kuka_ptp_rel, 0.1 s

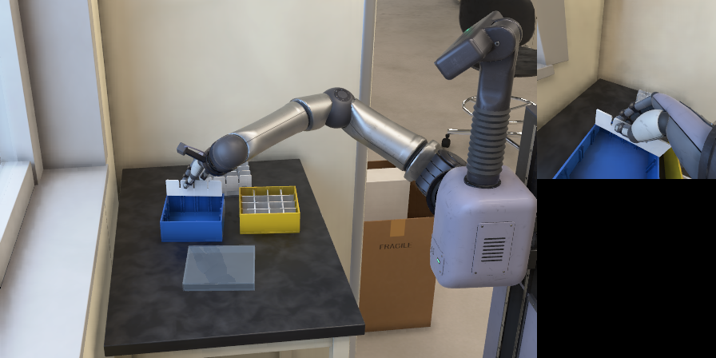R joints 122 35 59 83 -115 -95 148, 625 -259 93, 56 -15 -82, -13 -99 10, 0, tips 13 35 104, 20 44 105, 4 44 105, -8 36 47. Torso joints 618. Base. Camera 559 1257 845, -7 -89 -44, -100 8 0

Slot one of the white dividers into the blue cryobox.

PTP_REL {A1 -0.07, A2 -0.10, A3 -0.03, A4 -0.09, A5 0.01, A6 0.04, A7 0.04}
